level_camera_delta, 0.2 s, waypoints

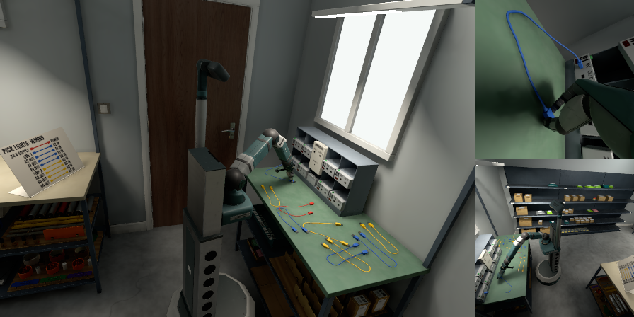R 490 902 1686, 38 92 -7, 20 -1 98, 5, tips 15 32 124, 16 59 126, 7 43 73. Base. Camera 918, 4 41 91, 100 -10 0

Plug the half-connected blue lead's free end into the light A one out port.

R499504498498490490495t500506499i501492498m500500497 B500500500
